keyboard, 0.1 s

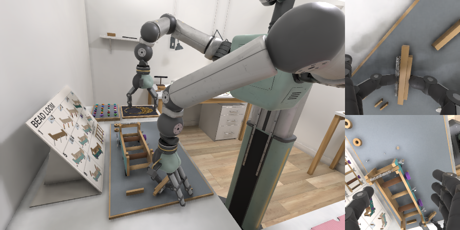R -118 254 732, 1 100 0, 100 -1 3, 99, tips 0 -59 145, 23 58 147, 0 58 147, -23 58 147. L 7 431 434, -2 100 1, -86 -2 52, 17, tips 0 18 128, 23 -87 141, 0 -16 130, -23 -92 138. Camera 456, 3 37 93, 100 -9 0

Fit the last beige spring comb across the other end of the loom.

L> r11 x14
